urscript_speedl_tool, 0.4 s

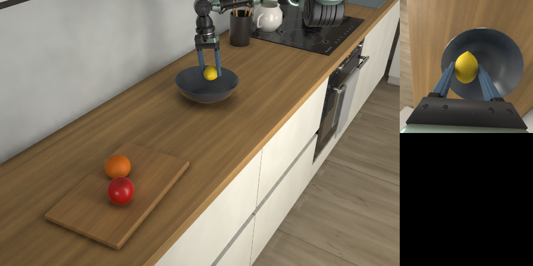R 45 721 1457, 14 98 -13, -90 19 39, 52. Camera 845, 0 56 83, 100 0 0

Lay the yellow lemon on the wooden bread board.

speedl(in_tool([0.180, -0.001, -0.001, -0.08, 0.02, -0.25]), a=5)
rq_move(103)
